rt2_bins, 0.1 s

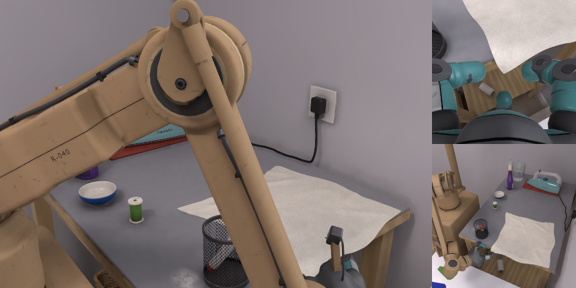R 464 -234 869, 40 85 -34, 71 -52 -47, 48, tips 0 -35 110, 29 17 110, -30 17 109. Camera -31 -618 1355, 57 74 -37, 79 -61 0

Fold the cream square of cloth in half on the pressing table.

0 131 134 126 128 128 128 164 128 128 128 128 128 128 128 128 128
